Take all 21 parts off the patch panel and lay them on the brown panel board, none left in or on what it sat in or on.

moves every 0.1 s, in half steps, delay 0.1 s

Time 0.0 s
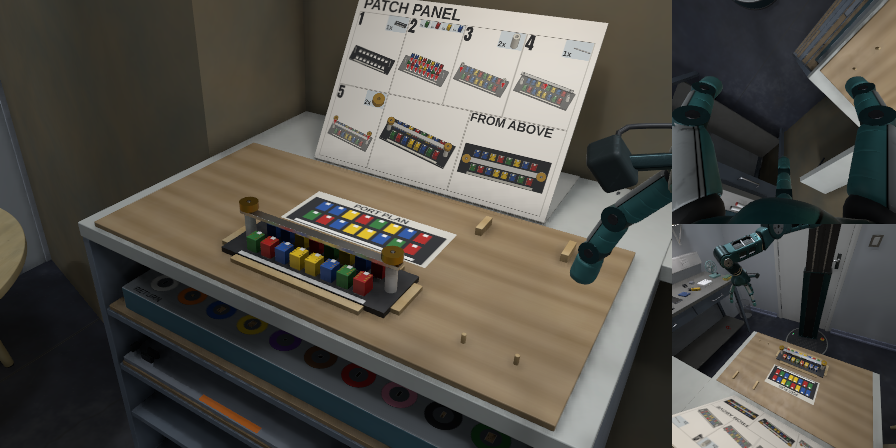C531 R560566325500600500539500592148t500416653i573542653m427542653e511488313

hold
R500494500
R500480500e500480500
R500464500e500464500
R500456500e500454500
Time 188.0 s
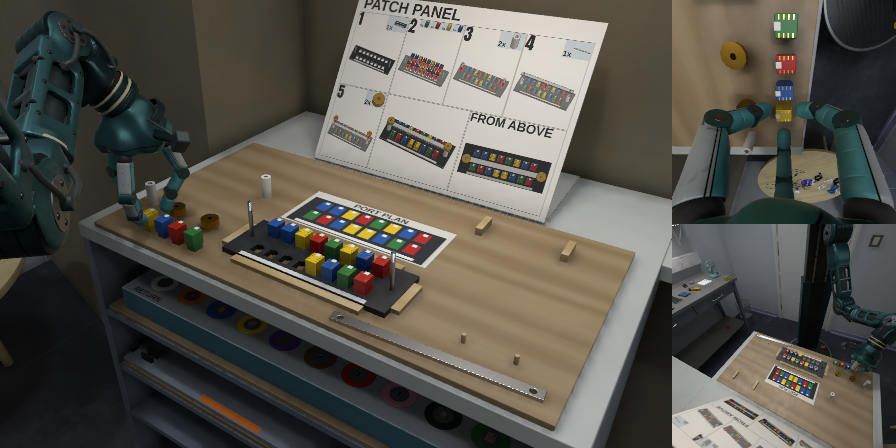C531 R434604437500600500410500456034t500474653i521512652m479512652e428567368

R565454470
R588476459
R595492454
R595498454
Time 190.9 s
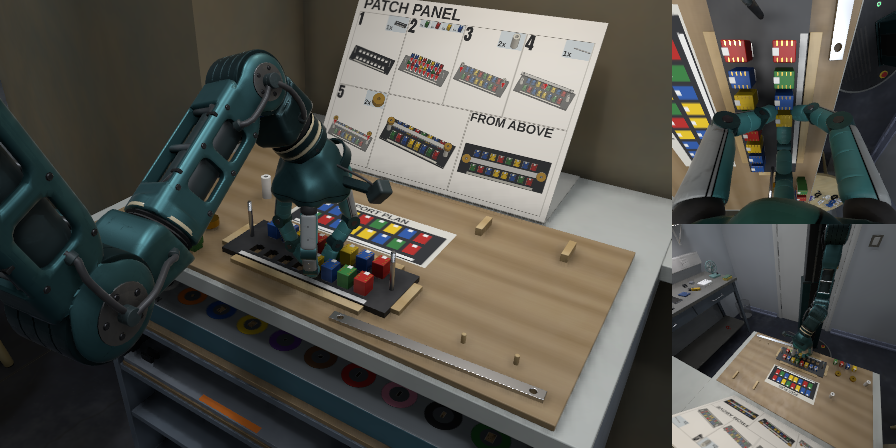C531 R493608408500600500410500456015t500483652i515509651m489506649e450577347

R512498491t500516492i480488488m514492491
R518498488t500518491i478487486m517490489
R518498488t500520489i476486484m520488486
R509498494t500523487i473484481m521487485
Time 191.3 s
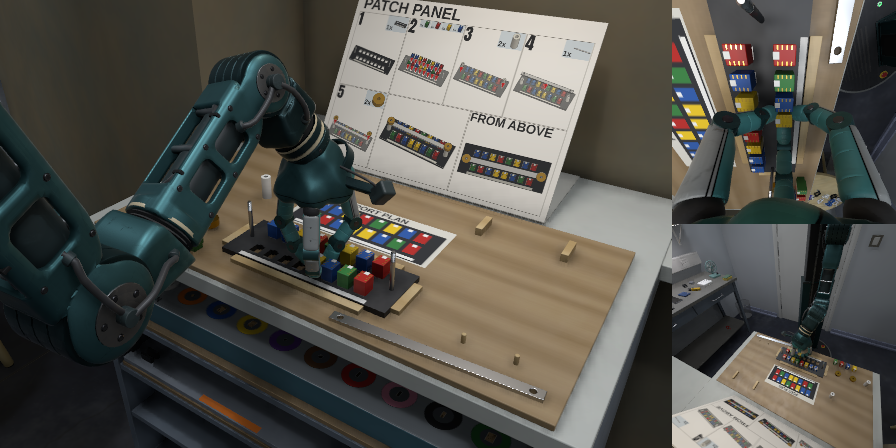C531 R494608408499600500411499455015t500483652i515509651m489506649e450577347

R496498503i473484480
R491494506i473484480
R495488503
R498488500t500517490i479487486m514492491
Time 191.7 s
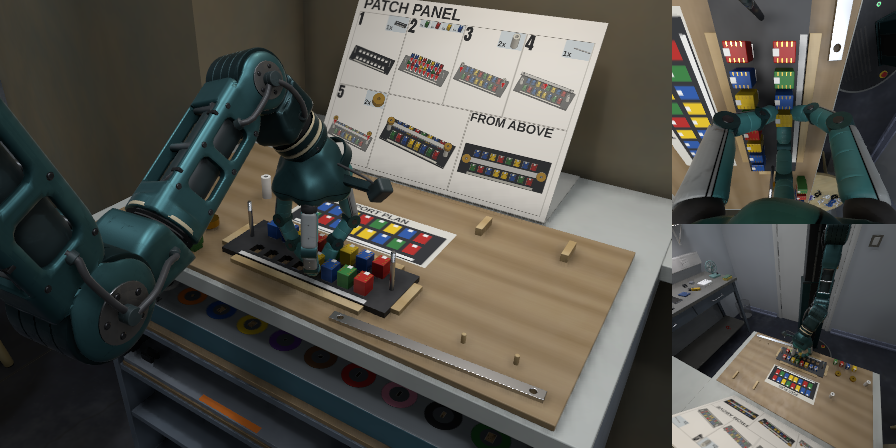C531 R494607408500600500410500456014t500483652i515509651m490506649e450577347

Rt500516492i481488488m512493493
R498498502i481488488
Rt500517491i480487487m513492492
Ri480487487
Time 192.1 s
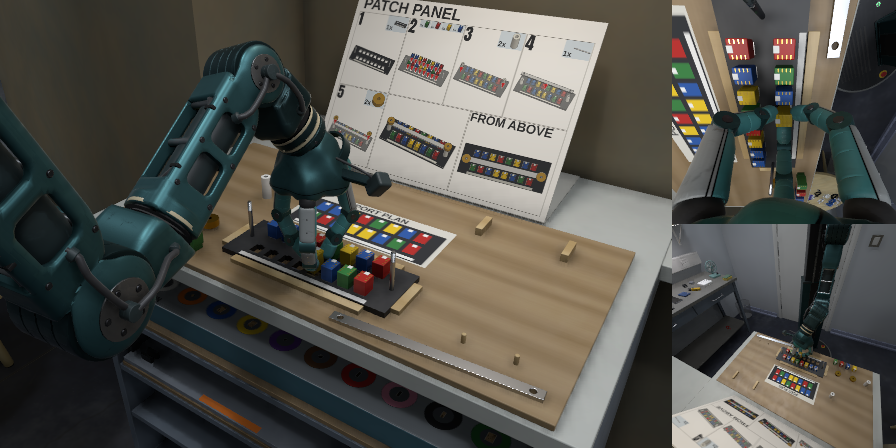C531 R493606409500600500410500456015t500483652i515509651m490506649e450576348

R500492498t500514493i483489490m510494494
R500478498t500512494i486490491m508495496
R489462506t500511495i487491493m506496497
R469450517t500510495i488491493m505496497
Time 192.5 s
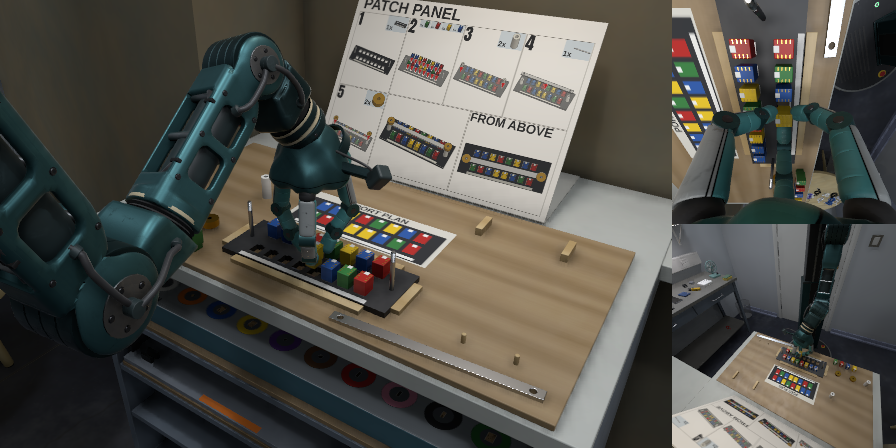C531 R493603409500600500410500456015t500482652i515509651m489506650e450576348

R441454529i489491493m505497497
R417472542t500509496i490492494m504497498
R404490549t500510495i489491493m505497497
R402498549i489491493
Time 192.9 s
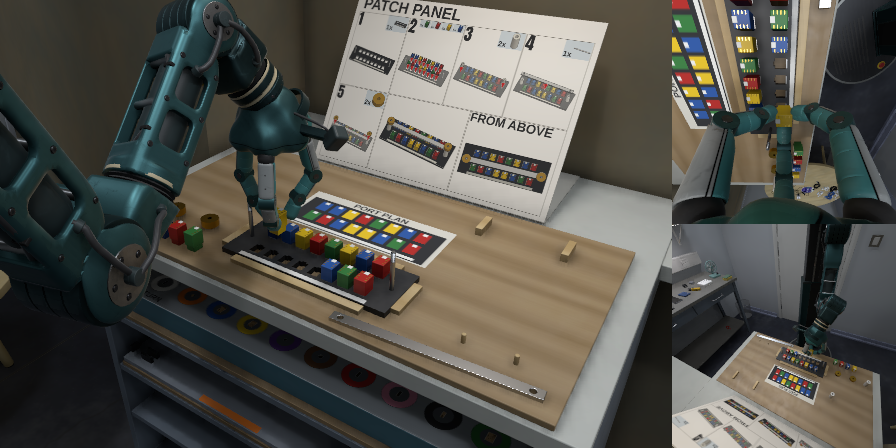C531 R479595416500600500410500456016t500482652i516509651m489506650e448574355

R402500547i489491493
R402500549i489491493
R402500549i489491493
R402500549i489490493m505496497
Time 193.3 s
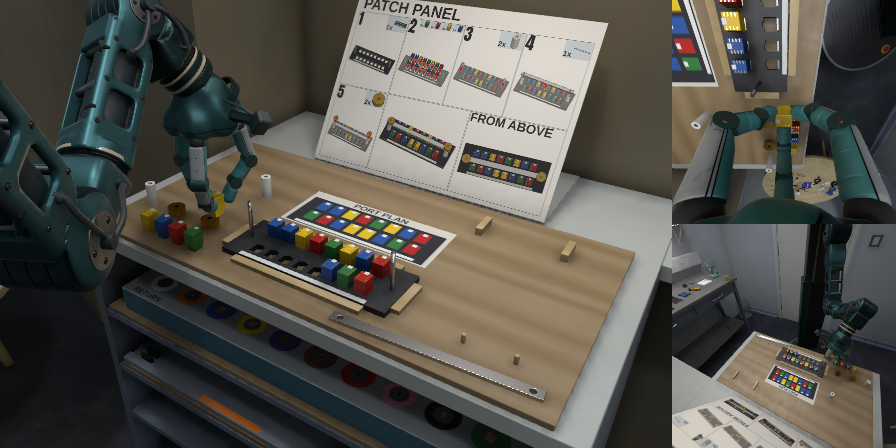C531 R458595426500600500410500456016t500482652i516509651m489506650e439571361

R402502549t500511495i489490493m505496497
R404504549i488490493m506496497
R409514545i487489493m506495497
R422532539t500512494i487489492m507495496
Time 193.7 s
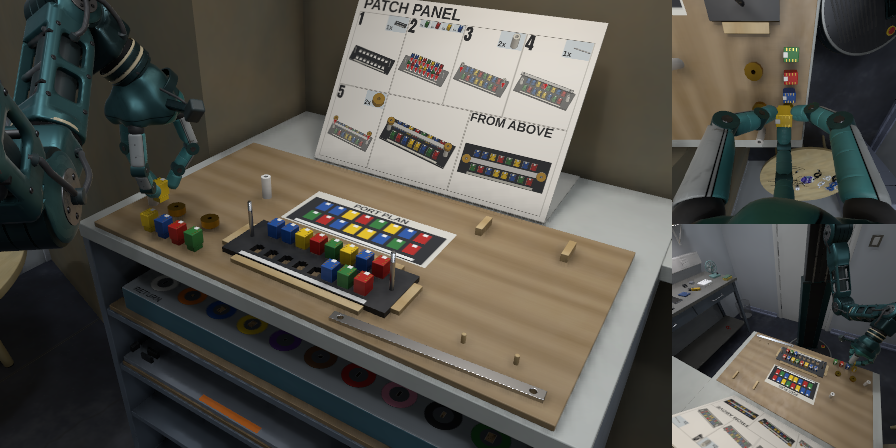C531 R437596437500600500410500456016t500482652i516509651m489506650e430566369

R446546526i487489492
R474552512i487489491
R493548504i487489492m507495497
R500534500i487489492m506495497
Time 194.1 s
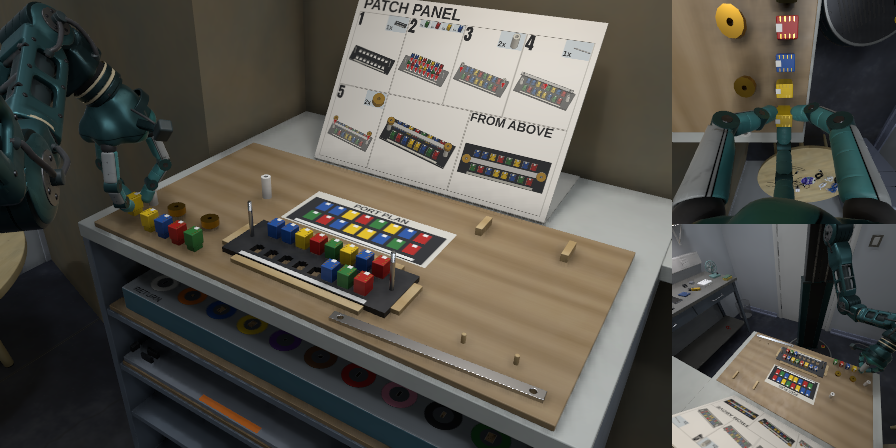C531 R427606442500600499410500456016t500482652i515509651m489506650e425563372

R500518500i487489492m506495497
Ri487489492m507495496
Ri487488492m507495496
Ri487488492m506495496
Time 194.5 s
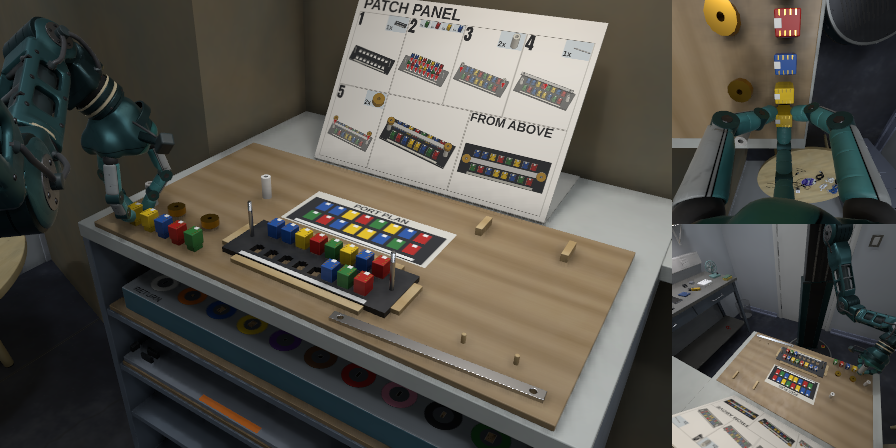C531 R427609442500600500410500456015t500483651i515509651m489506650e425564371

Ri487488492m506495496
Rt500506497i493494496m503498498
Rt500499500i499500500m500500501
Ri501500500m499500500
Rt500499500i501501500m499501500
Rt500498500i502501500m498501500
Rt500497500i502501500m497502500
Rt500496500i503502500m497502500
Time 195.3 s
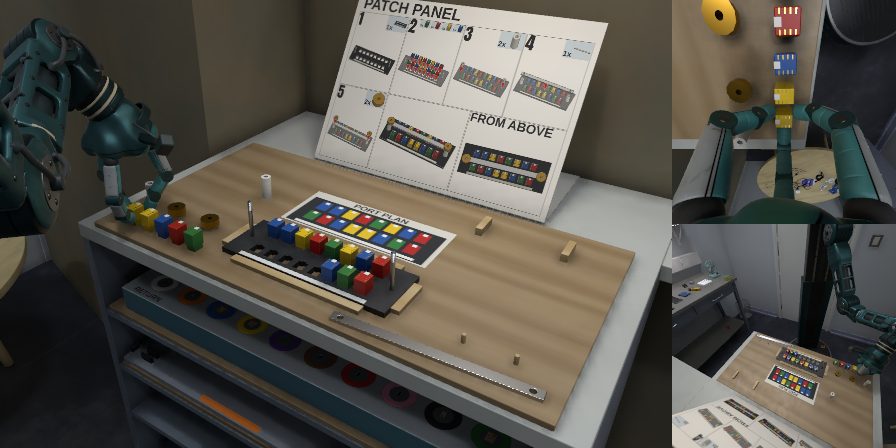C531 R427609442500600500410500456020t500480652i518510651m488507650e425564371

Rt500498500m495503501
Rt500498500m494503501
Ri501501501m495503502
R500492500t500498501i501501501m496502502
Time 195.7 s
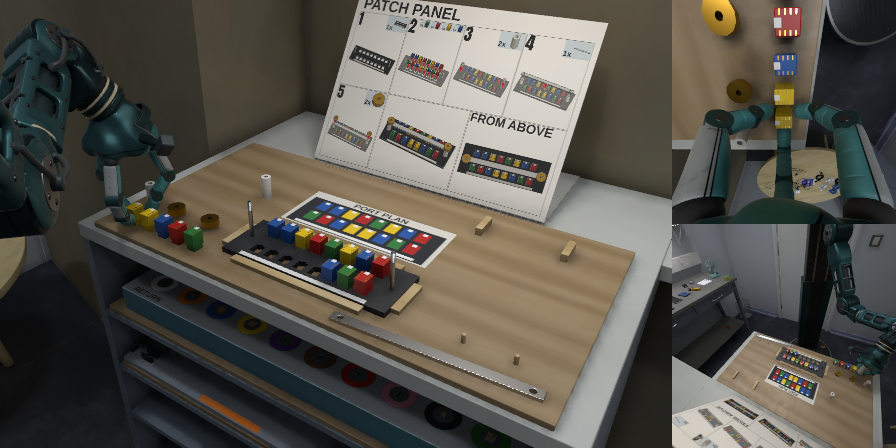C531 R427609442500600500410500456028t500477652i520512651m483510651e425564371

R500480500
R505458497
R517438492500502500500m499501500
R539436482
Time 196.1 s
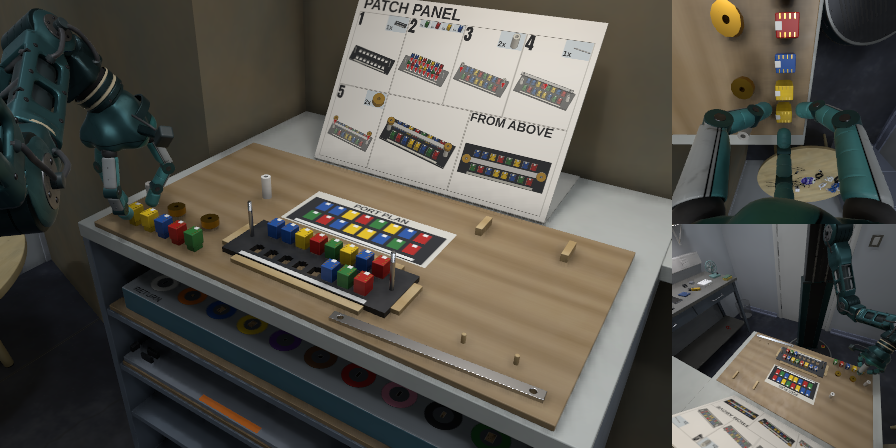C531 R427605442500600500410500456033t500475653i521512652m479512653e425564372

R568454465
R588478453
R596492451
R596498451
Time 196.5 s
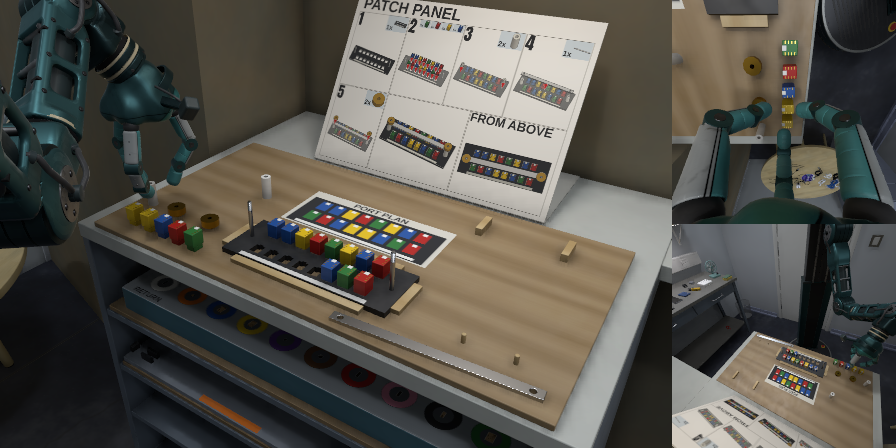C531 R440594435500600500410500456034t500475653i521512652m478513653e431567369

R594500452
R594500452
R596500451
R596500451
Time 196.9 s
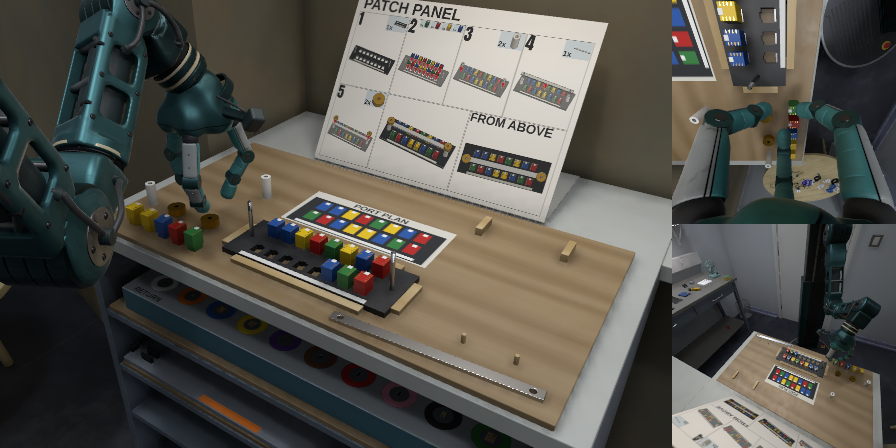C531 R461594425500600500410500456034t500475653i521512652m478513653e440571361

R596500451
R596502451
R596504451
R587516455
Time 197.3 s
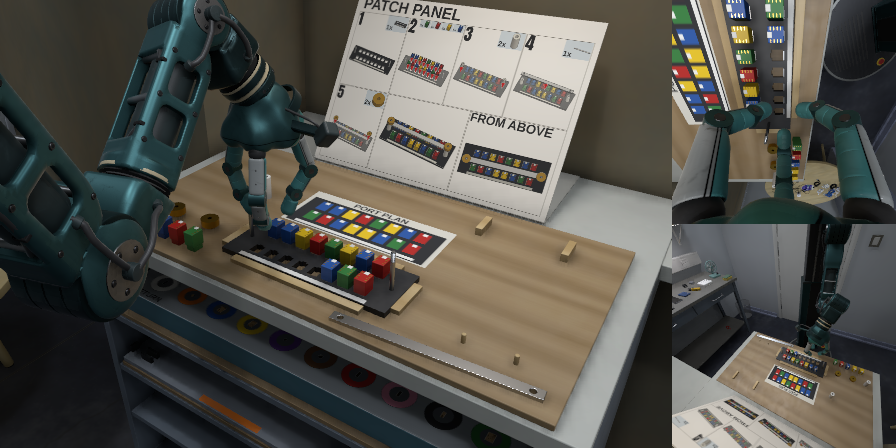C531 R482594414500600500410500456034t500475653i521512652m478513653e448574355

R572534463
R550548475
R524554487
R507546496
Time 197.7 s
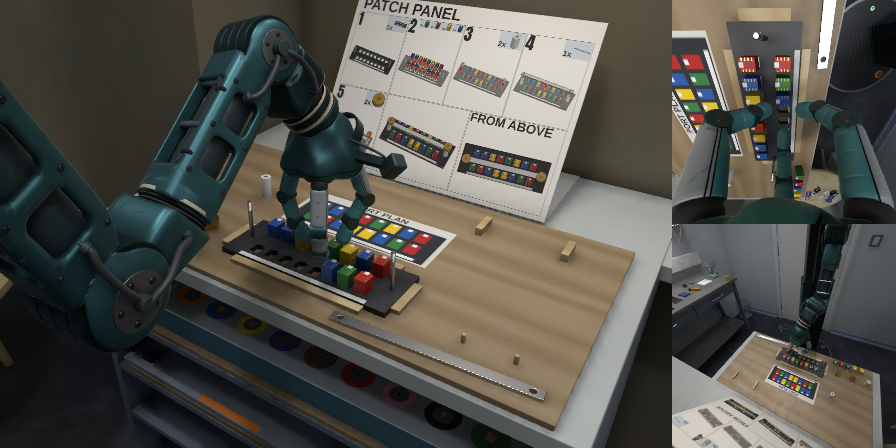C531 R497601406499600500410499456034t500475653i521512652m478513653e453575349

R500530500
R500514500
R500506500
hold
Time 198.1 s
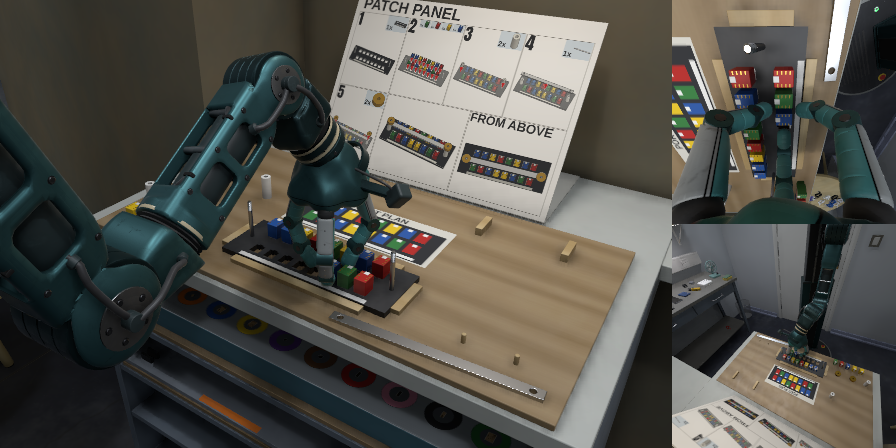C531 R498608405500600500410500456033t500475653i521512652m478513653e452577346

hold
Rt500505500i496498500m504497500
hold
Rt500505500i496497500m504497500
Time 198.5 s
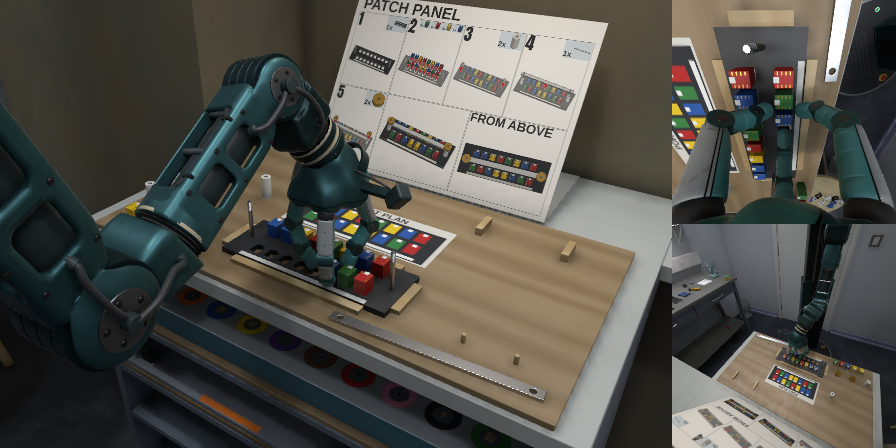C531 R498608405500600500410500456029t500478653i520512653m480512653e451577346

Rt500505500i496497500m505497500
Rt500505498i493496497m507496497
Rt500516491i479488487m520488487
Rt500525484i469482476m529483477
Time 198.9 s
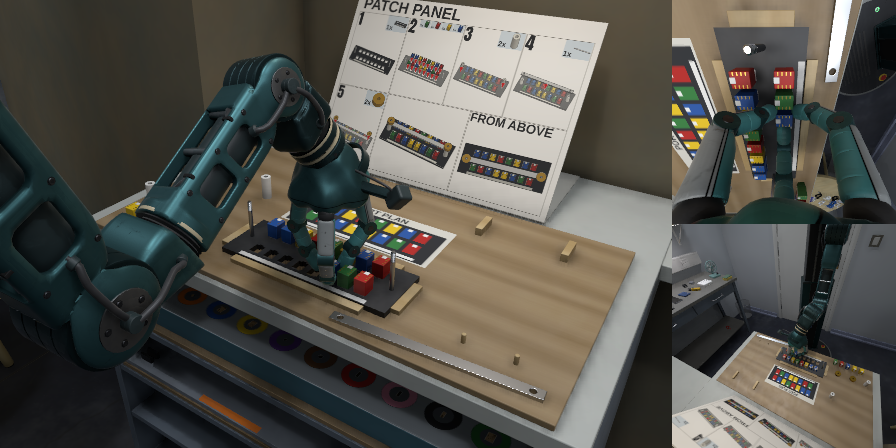C531 R499608405500600500410500456018t500482652i516510652m487507651e451577346

Rt500523486i472484479m523487483
R505498497t500520489i475486483m518490487
R514498489t500517491i478487486m514492490
R518498486t500518490i477486484m517490489
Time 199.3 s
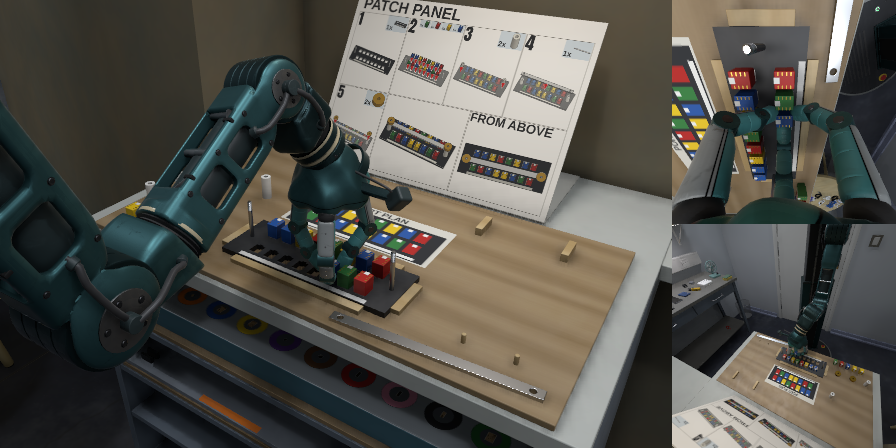C531 R499608405500600500410500456015t500483651i515509651m489506649e451577346

R518498488t500521488i473484481m520488486
R509498494t500525485i469482476m524486483
R496498503t500527483i467481473m526485480
R493494504m525485481
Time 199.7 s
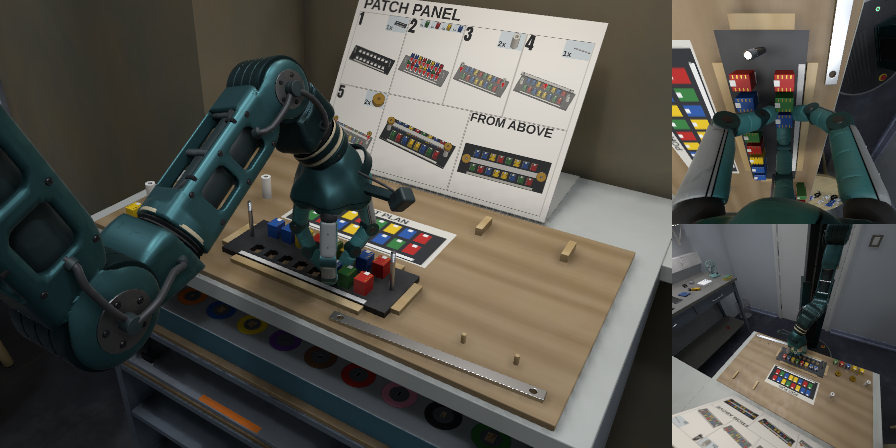C531 R499608405499600500410500456014t500483651i515509651m490506648e452577345

R496488501i468480474m524486482
R498488500t500521488i473483481m518489488
R498494500t500518490i477485484m514492491
R498498502i477485484
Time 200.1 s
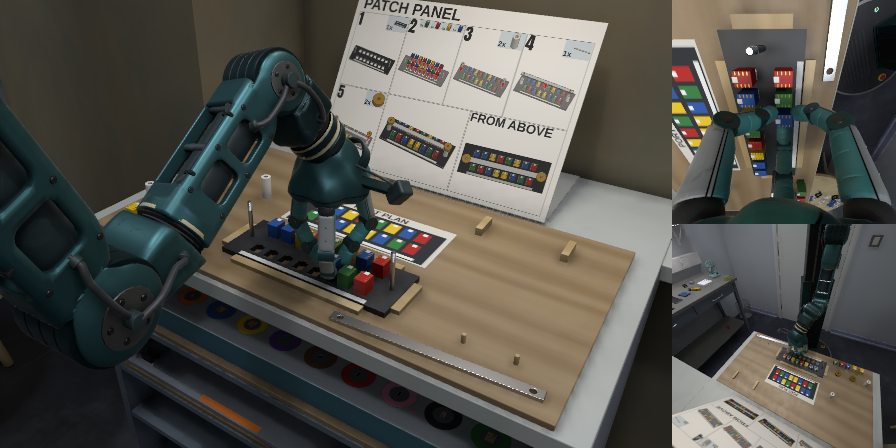C531 R499606405500600500410500456014t500483651i515509651m490506648e452577346

Ri477485484
R500500500i477485484m515491491
R500492500t500515492i481487488m511493494
R500478498t500513494i484488490m508495496
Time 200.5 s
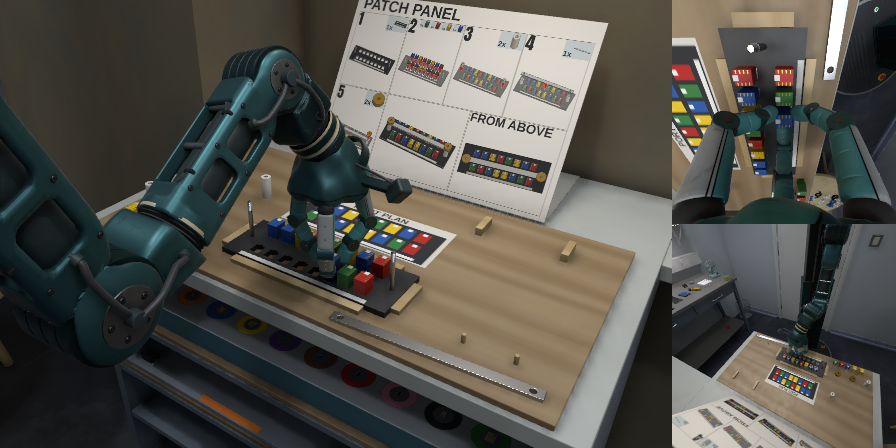C531 R498606405500600500410500456014t500483651i515509651m490506649e452576346

R505458497t500512495i486489492m507496497
R515436495500504500500t500511495i487490492m505497497
R536432486500506500500t500510495i488490493m505497498
R564444474500508500500i488490493
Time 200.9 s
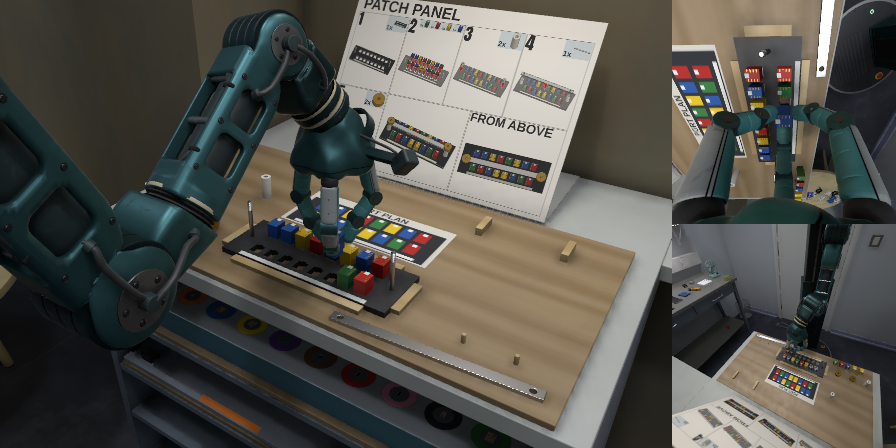C531 R501595404500600500409500458016t500483652i516509651m489506650e454575349

R585466466498508500500t500511495i488490493
R596484460498508500500i488490493
R598496459500508500500i488490493
R598500459500508500500i488490493
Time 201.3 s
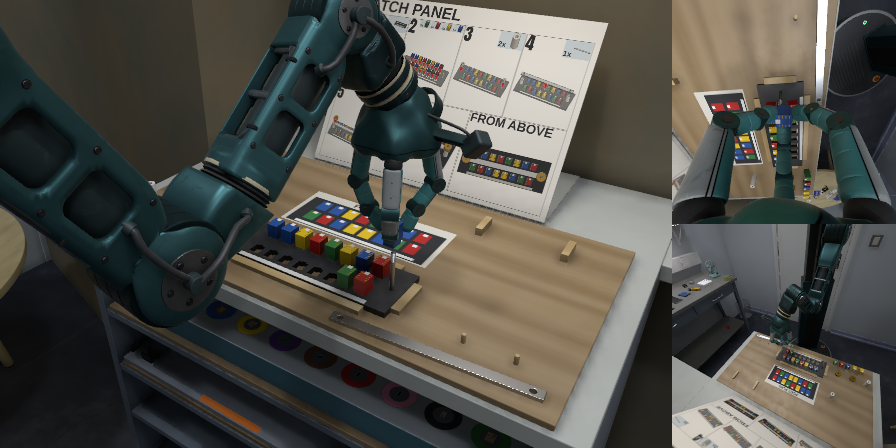C531 R519589396500600500407500463016t500482652i516509652m489506650e465571352

R596506462500508498500t500512494i487489491m507496496
R592518462500508498500i486488491m507495496
R577538468502508498500i486488491
R554562476502506498500i487488491m507496496
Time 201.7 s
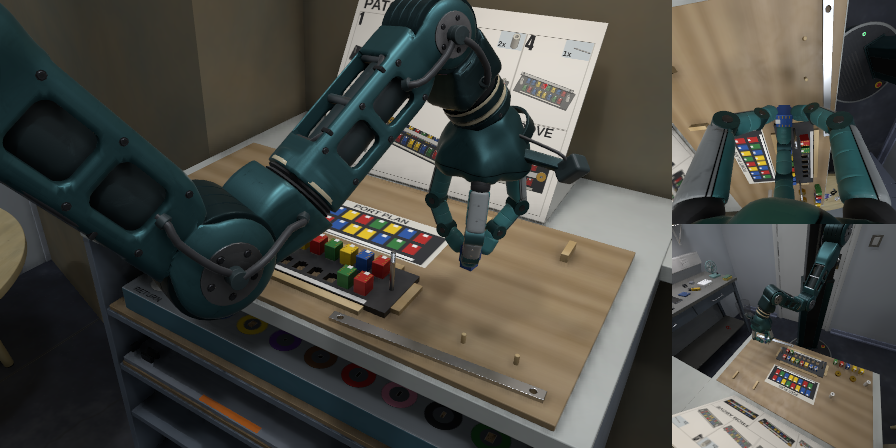C531 R539592388499600499405499469015t500483652i516509651m489506650e475567350

R530570488500504498500i487488491
R511564496500504498500i487488491
R500550500i487488492m506496497
R498534500i487488492m506496497
